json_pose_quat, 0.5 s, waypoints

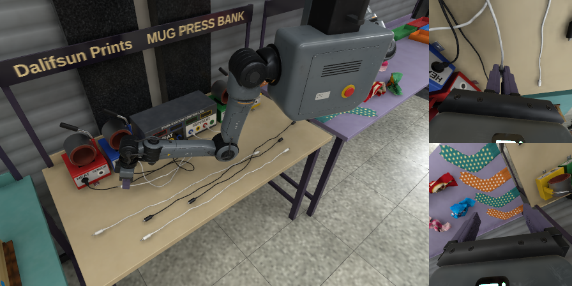R 541 -374 1302, 0 0 -100, 0 100 0, 94. L 92 716 874, 4 26 -97, -98 19 0, 10. Base. Camera -694 587 1730, 71 -22 -66, -30 -95 0
{"right": {"position": [0.541, -0.374, 1.302], "rotation": [0.000, 0.000, 1.000, 0.000], "gripper": 0.094}, "left": {"position": [0.092, 0.716, 0.874], "rotation": [0.099, -0.632, 0.764, 0.085], "gripper": 0.010}, "base": [0.000, 0.000, 0.000]}

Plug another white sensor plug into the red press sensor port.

{"left": {"position": [0.119, 0.762, 0.870], "rotation": [0.121, -0.393, 0.910, 0.053], "gripper": 0.000}}
